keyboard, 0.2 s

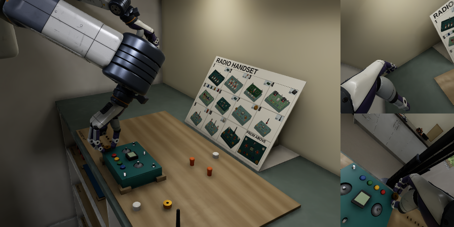R -198 442 773, -1 100 0, -84 0 -54, 23, tips 15 28 125, 24 65 125, 6 66 126, -10 40 66, -21 39 60. L -108 241 1271, 0 100 0, -82 0 -57, 96, tips 15 12 123, 21 -106 124, 4 -106 125, -13 -106 122, -28 -104 102. Base. Camera 509, 0 39 92, 100 0 0

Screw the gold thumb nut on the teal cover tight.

R> q23
